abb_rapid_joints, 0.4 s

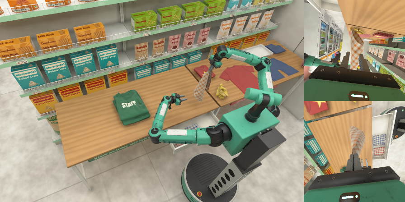R joints 113 29 -86 90 106 -95 -27, 606 -92 1260, 13 11 -99, -99 0 -14, 2. L joints 60 54 -72 98 145 -48 -83, 581 130 1016, 1 -97 -26, 100 1 1, 30. Torso joints 668. Base. Camera -305 938 2359, 56 -30 -77, -42 -90 4
T_ROB_R: MoveAbsJ [113.0,29.4,-86.4,90.3,106.2,-95.2,-27.1], vmax, fine, tool0;
T_ROB_R: g_MoveTo 2.4;
T_ROB_L: MoveAbsJ [59.7,54.2,-71.9,98.4,145.5,-47.7,-82.6], vmax, fine, tool0;
T_ROB_L: g_MoveTo 29.7;
Set_torso [668.0];
Set_base [0.0,0.0,0.0];

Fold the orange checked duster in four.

T_ROB_R: MoveAbsJ [113.0,29.4,-86.4,90.3,106.2,-95.2,-27.2], vmax, fine, tool0;
T_ROB_R: g_MoveTo 0.4;
Set_base [0.2,-0.1,0.0];
